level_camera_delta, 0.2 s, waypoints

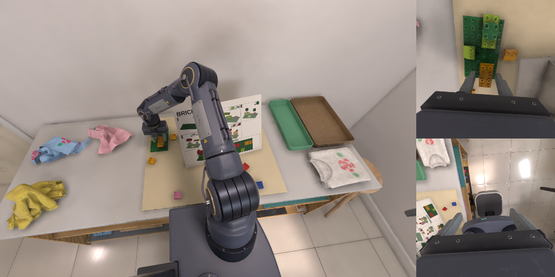R 397 348 14, 0 100 0, 14 0 -99, 110. L -255 758 524, 0 100 0, 99 0 12, 46. Base. Head 82 55. Camera 833, 0 82 57, 100 0 0

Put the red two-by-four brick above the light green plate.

R500500500 L499482516500500500517 B500500500
